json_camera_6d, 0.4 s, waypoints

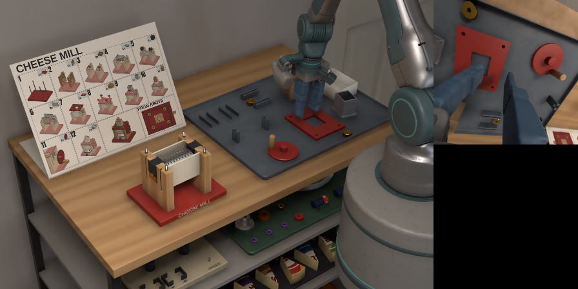R 230 -91 1990, -9 84 54, -81 26 -54, 42. Base. Camera 1165, 1 -81 -59
{"arm": {"position": [0.230, -0.091, 1.990], "rotation": [0.586, 0.479, -0.653, -0.805, 0.256, -0.535], "gripper": 0.042}, "base": [0.000, 0.000, 0.000]}

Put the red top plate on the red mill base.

{"arm": {"position": [0.230, -0.048, 2.021], "rotation": [0.586, 0.481, -0.652, -0.805, 0.255, -0.535], "gripper": 0.042}, "base": [0.000, 0.000, 0.000]}
